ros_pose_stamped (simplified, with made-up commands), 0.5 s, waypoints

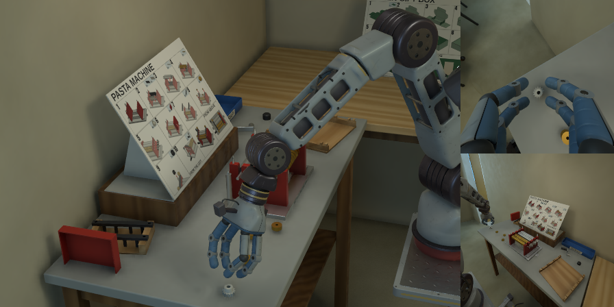R 726 486 72, 23 41 -88, 87 -50 0, 26, tips 18 -21 147, 18 21 146, -18 21 147, -18 -22 146. Base. Camera 256 1614 976, 33 -82 -46, -94 -35 -5
pose: {position: {x: 0.7258, y: 0.4859, z: 0.0722}, orientation: {x: -0.841, y: -0.484, z: -0.210, w: 0.123}}
gripper: {position: 0.0260}
thumb: {thumb_x: 0.0185, thumb_y: -0.0211, thumb_z: 0.1468}
index: {index_x: 0.0184, index_y: 0.0209, index_z: 0.1465}
middle: {middle_x: -0.0184, middle_y: 0.0214, middle_z: 0.1466}
ring: {ring_x: -0.0184, ring_y: -0.0217, ring_z: 0.1463}
base: {forward: 0.0000, left: 0.0000, turn_left: 0.000}

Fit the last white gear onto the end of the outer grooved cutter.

pose: {position: {x: 0.7332, y: 0.4964, z: 0.0270}, orientation: {x: -0.839, y: -0.486, z: -0.214, w: 0.122}}
gripper: {position: 0.0259}
thumb: {thumb_x: 0.0185, thumb_y: -0.0208, thumb_z: 0.1463}
index: {index_x: 0.0184, index_y: 0.0210, index_z: 0.1464}
middle: {middle_x: -0.0184, middle_y: 0.0220, middle_z: 0.1463}
ring: {ring_x: -0.0184, ring_y: -0.0225, ring_z: 0.1468}
base: {forward: 0.0002, left: 0.0001, turn_left: 0.000}
